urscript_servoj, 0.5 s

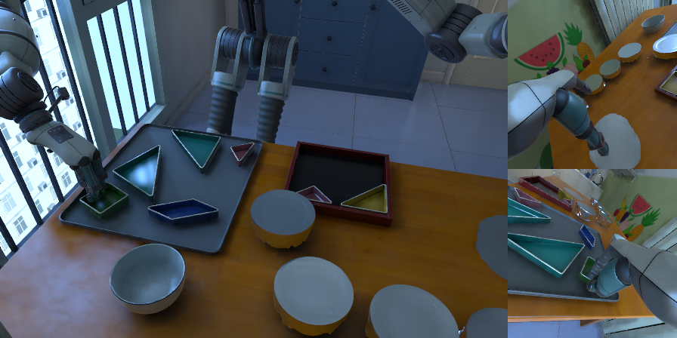R joints 73 49 -82 98 97 -37 -48, 621 -98 28, 3 15 -99, 20 97 15, 0, tips 21 49 153, 30 68 155, 6 68 155. L joints -1 48 54 98 73 -86 -34, 420 764 229, 0 0 -100, -98 18 0, 119, tips 21 13 152, 30 -130 154, 6 -130 154. Torso joints 505. Camera 1086 469 596, -74 -29 -62, -38 93 2
servoj([1.2704, 0.8638, -1.4253, 1.7150, 1.6950, -0.6442, -0.8391]) # right
rq_move(255) # right
set_thumb([0.021, 0.049, 0.153]) # right
set_index([0.030, 0.068, 0.155]) # right
set_middle([0.006, 0.068, 0.155]) # right
servoj([-0.0171, 0.8411, 0.9355, 1.7117, 1.2691, -1.4974, -0.5963]) # left
rq_move(0) # left
set_thumb([0.021, 0.013, 0.152]) # left
set_index([0.030, -0.130, 0.154]) # left
set_middle([0.006, -0.130, 0.154]) # left
set_torso([0.505])

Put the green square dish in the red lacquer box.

servoj([1.2790, 0.8708, -1.4216, 1.7300, 1.6902, -0.6518, -0.8229]) # right
set_thumb([0.023, 0.068, 0.147]) # right
set_index([0.030, 0.057, 0.150]) # right
set_middle([0.006, 0.061, 0.152]) # right
